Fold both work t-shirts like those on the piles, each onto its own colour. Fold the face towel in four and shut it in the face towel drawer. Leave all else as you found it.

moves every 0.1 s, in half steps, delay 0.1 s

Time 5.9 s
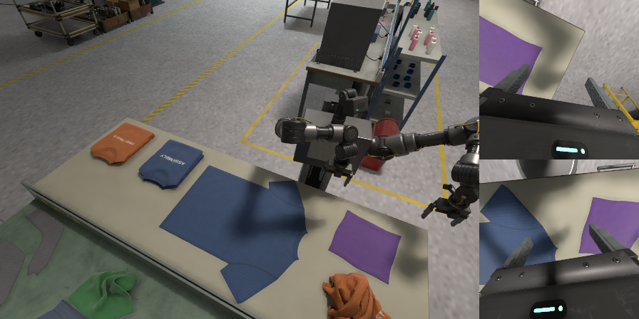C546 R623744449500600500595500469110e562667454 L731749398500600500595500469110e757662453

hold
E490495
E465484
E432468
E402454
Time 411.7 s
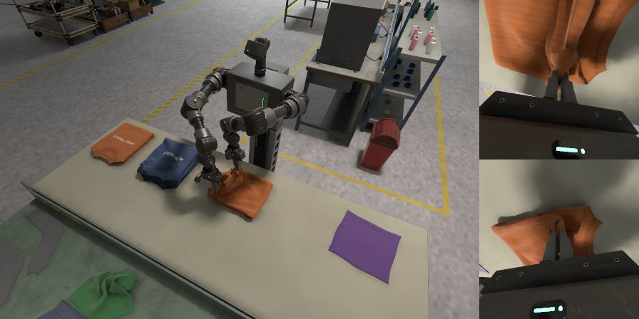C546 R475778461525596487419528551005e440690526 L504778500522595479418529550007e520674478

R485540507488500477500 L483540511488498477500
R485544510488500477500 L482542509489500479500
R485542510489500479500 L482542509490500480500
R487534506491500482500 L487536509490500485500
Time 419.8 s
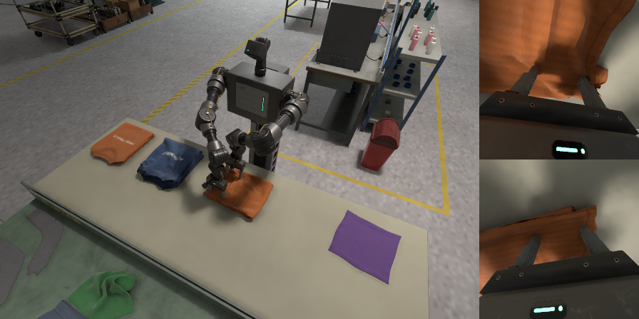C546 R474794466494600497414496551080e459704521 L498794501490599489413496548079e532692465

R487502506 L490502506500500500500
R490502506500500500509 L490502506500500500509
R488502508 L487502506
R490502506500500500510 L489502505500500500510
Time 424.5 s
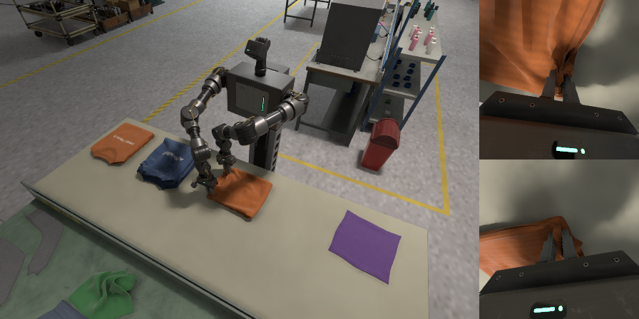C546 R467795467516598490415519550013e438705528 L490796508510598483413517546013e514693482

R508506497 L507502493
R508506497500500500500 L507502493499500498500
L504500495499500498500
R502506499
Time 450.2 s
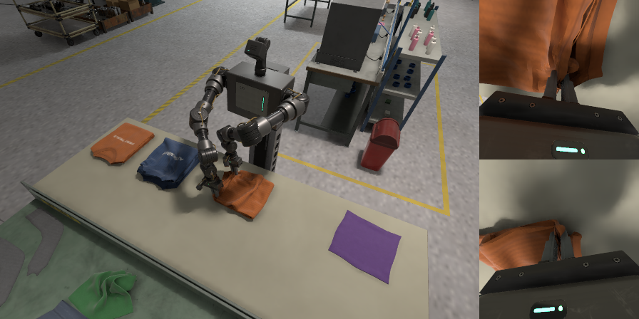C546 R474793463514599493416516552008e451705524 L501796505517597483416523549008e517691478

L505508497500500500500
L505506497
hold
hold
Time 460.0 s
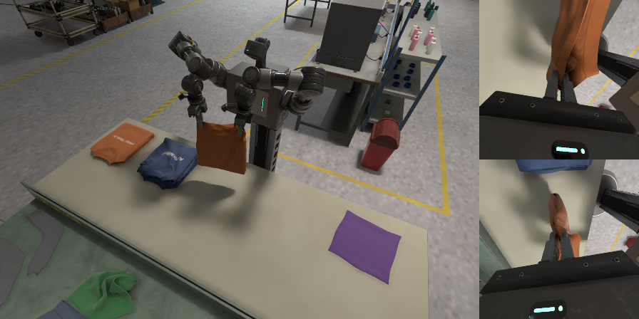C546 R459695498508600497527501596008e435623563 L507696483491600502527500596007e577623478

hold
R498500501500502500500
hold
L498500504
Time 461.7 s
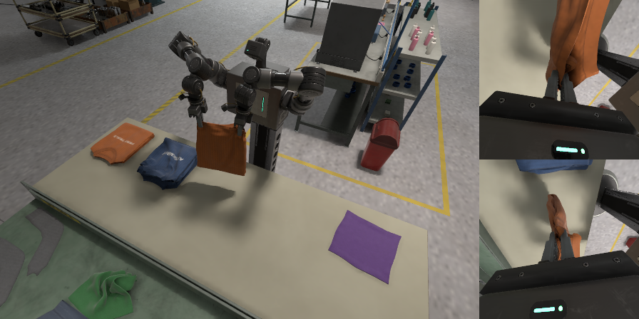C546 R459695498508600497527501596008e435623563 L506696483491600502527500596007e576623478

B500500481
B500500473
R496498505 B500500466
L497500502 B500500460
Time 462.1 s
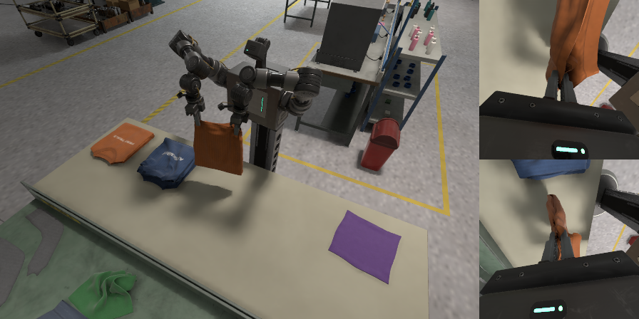C546 R453695503508600497533501594008e433623571 L499696486491600503533500594007e567623476

B500500454
B500500447
L500498503 B500500442
R499500501 B500500436
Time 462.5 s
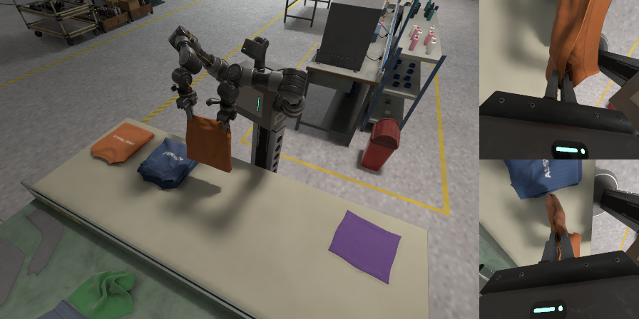C546 R441695517507600495547501588008e430623588 L484696493492600504547500588007e549623473

B500500431
L497498503 B500500427
B500500423
B500500420
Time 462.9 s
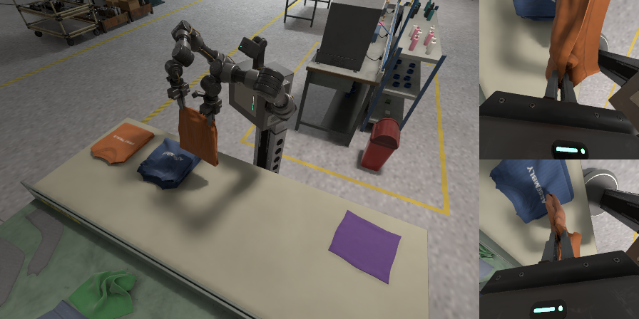C546 R425695544506600494566501575008e432623612 L462696510493600506566500575007e522623475

L502500501 B500500418
B500500417
B500500415
R501498503 B500500415
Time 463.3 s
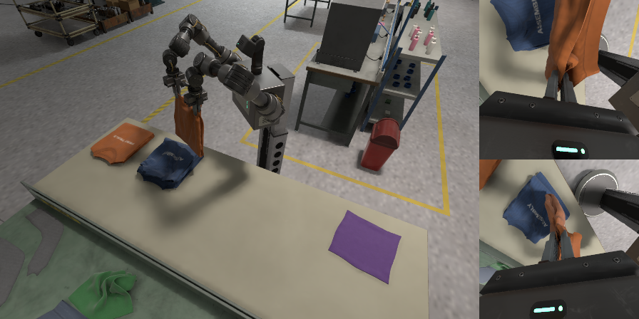C546 R417695570505600493581501559008e440623639 L445696529494600507581500559007e494623483

B500500415
B500500415
B500500417
B500500420
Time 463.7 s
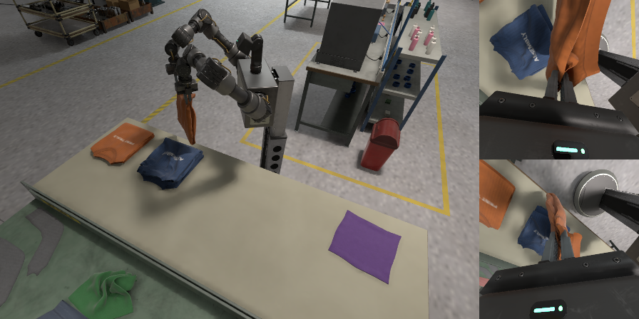C546 R415695602503600492593501537008e455623663 L432696555496600509593500536007e467623498

B500500424
R502500498 B500500428
B500500432
B500500436
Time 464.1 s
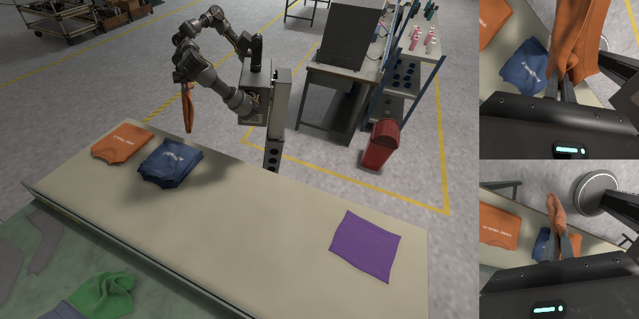C546 R421695630501600491599501515008e472623680 L427696581498600509599500514007e448623517

B500500442
B500500447
R499498498 B500500453
B500500460
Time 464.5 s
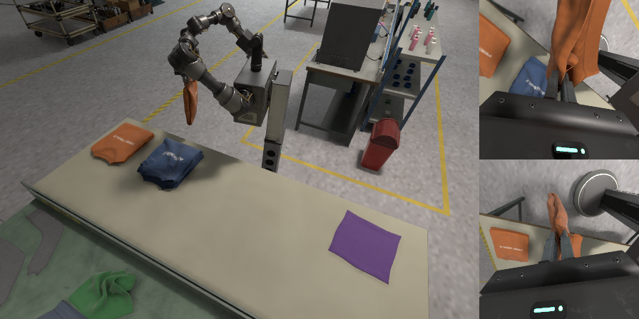C546 R429695650499600491600501497008e487623690 L426696601500600509600500497007e437623533

B500500467
L500500496 B500500474
R500500496 B500500481
B500500488
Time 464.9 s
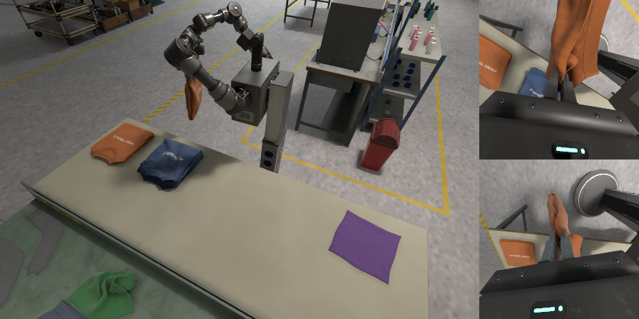C546 R435695661498600491599501488008e495623694 L428696611501600509599500488007e433623541

hold
R499498498 L499498498 B504500500
B511500501
L497500499 B520500501
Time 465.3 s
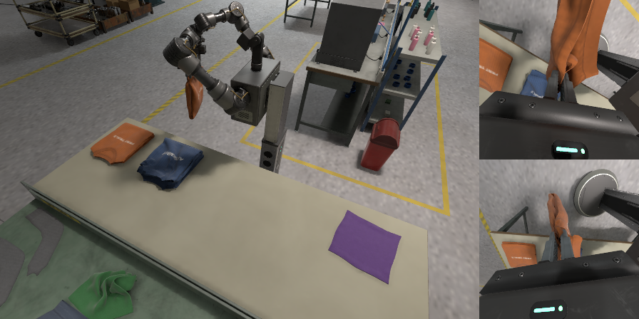C546 R435695662498600491599501487008e494623695 L427696613501600509599501487007e430623543

L495502502499500498500 B527500500
B533500500
B540500500
B547500500
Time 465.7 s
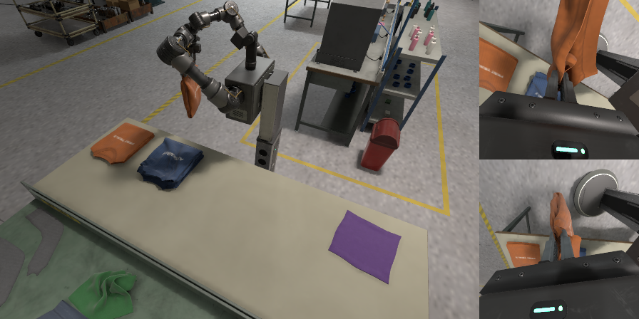C546 R423695667498600491599501487008e482623701 L415696618501600509599500487007e418623549

B553500500
B557500501
L495502502 B561500501
B566500500
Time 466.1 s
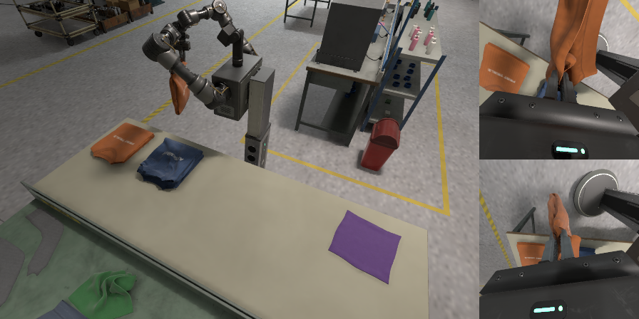C546 R402695677498600491599501487008e459623711 L394696627501600509599500487007e396623559

B568500500
B570500500
B572500500
B573500500
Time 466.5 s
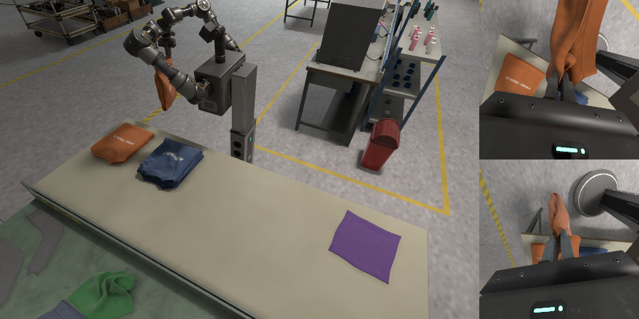C546 R375695689498600491599501487008e432623724 L367696640501600509599500487007e368623572

B573500500
B570500500
B569500500
B566500500
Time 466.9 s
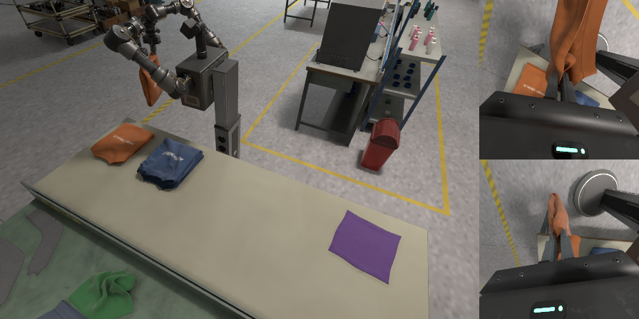C546 R346695702498600491599500487008e404623737 L338696653502600509599500487007e340623585

B563500500
B557500500
B553500500
B547500500
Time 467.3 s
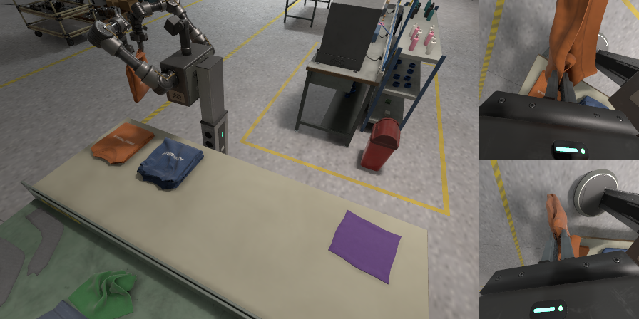C546 R322695714498600491599500487008e381623747 L314696664502600509599500487007e317623595

B541500500
B534500500
B528500500
B520500500
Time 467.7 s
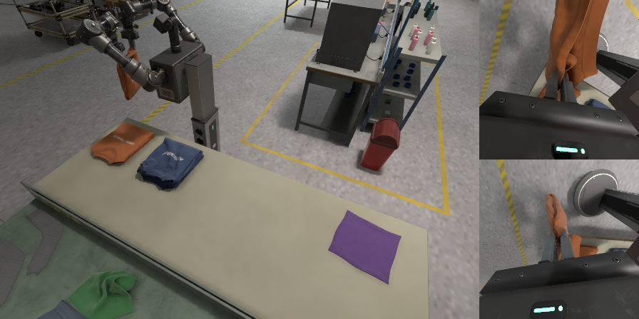C546 R307695721498600491599500487008e367623754 L299696671502600509599500487007e303623602

B513500500
L505498498 B505500501
B501500505
B499500513
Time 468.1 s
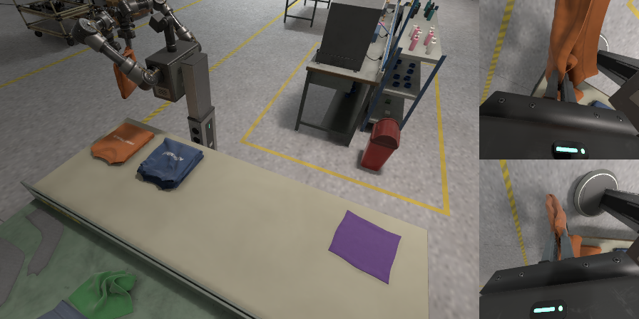C546 R302695722498600491599500487008e363623755 L295696673502600509599500487007e300623603

B500500522
B500500531
L497500497 B500500540
R497500497 L499500496 B500500548
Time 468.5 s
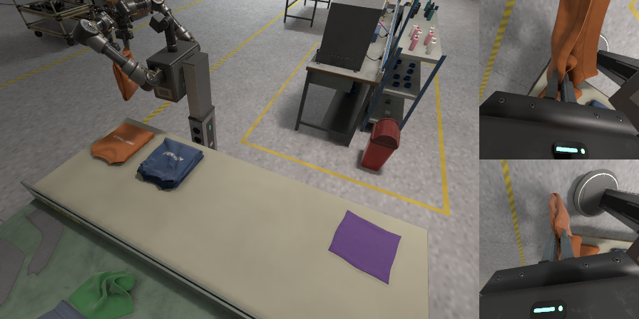C546 R298695714499600491600501494008e355623751 L294696665501600509600500494007e305623593

B500500556
R503498495 B500500561
L501498498 B500500568
R500500498500498500500 B500500573
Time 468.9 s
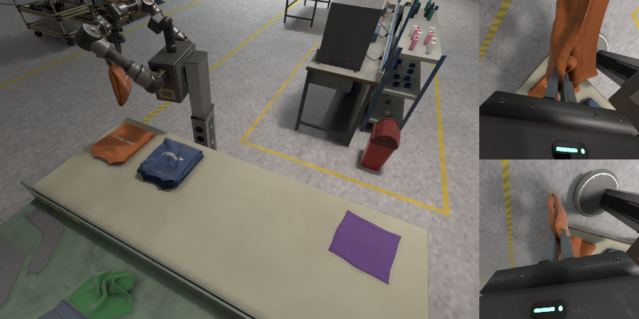C546 R288695691501600491599501514008e338623739 L295696641499600509599500514007e318623575

L500500498 B500500577
B500500579
B500500580
L502498500500498500500 B500500582
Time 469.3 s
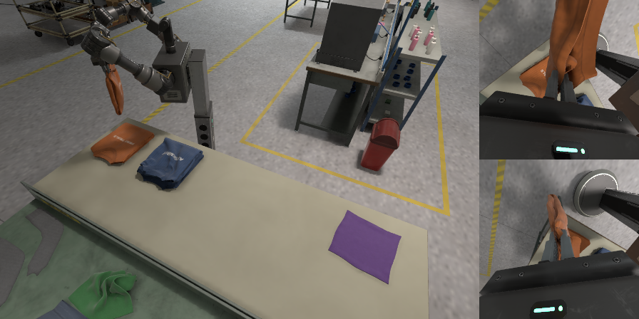C546 R283695661503600492593500537008e320623720 L300696615497600509593500537007e339623556

L502498500 B500500583
R502498500 B500500582
B500500579
B500500575
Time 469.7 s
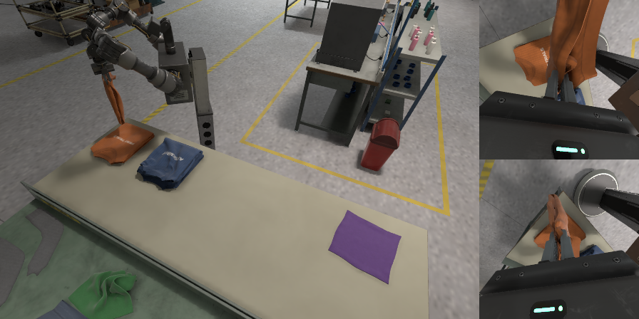C546 R284695634505600492583500556008e306623696 L312696592495600508582500557007e365623542

B500500570
B500500565
L500498504 B500500560
B500500554
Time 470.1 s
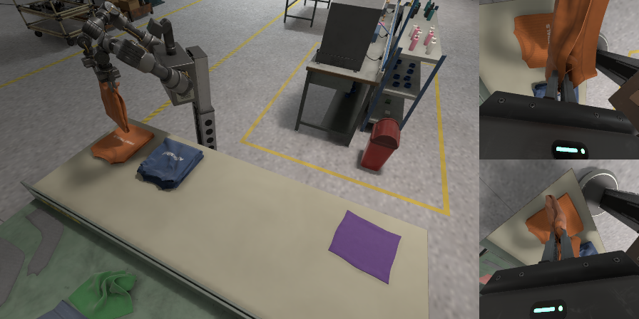C546 R291695609506600494569501572008e300623675 L327696573494600507569500572007e388623535

B500500545
L499500502 B500500537
R499500504 B500500528
B500500519
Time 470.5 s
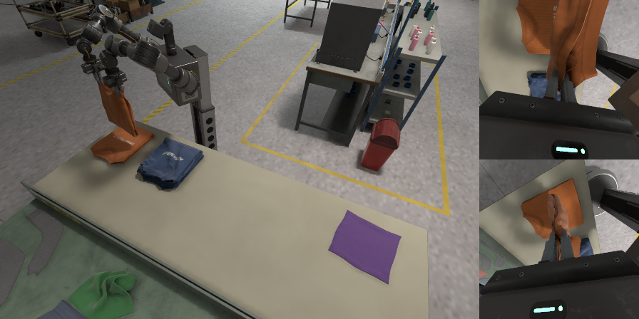C546 R299695593507600495559501581008e299623662 L338696563493600506558500581007e402623534

B500500510
R498500503 L498498503
hold
hold
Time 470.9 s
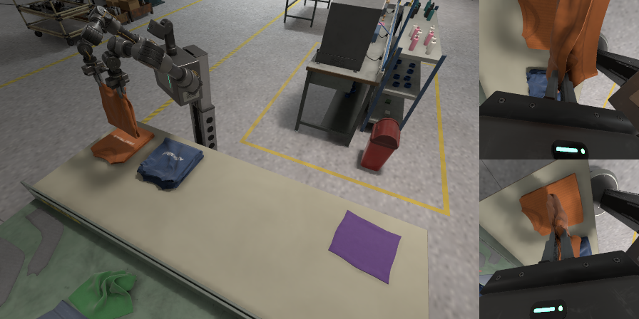C546 R300695591507600494557501582008e298623660 L340696562493600506557500582007e404623534

hold
hold
hold
hold
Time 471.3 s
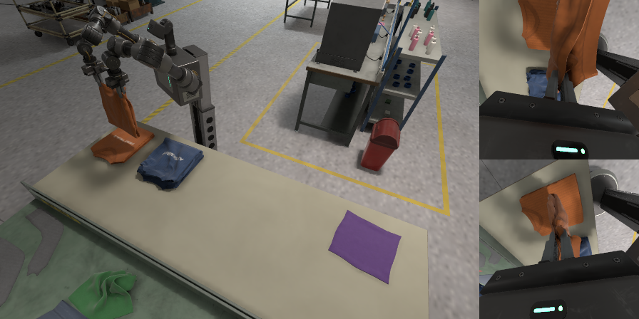C546 R299695591507600494557501582008e298623660 L340696562493600506557500582007e404623534

hold
hold
hold
hold
hold
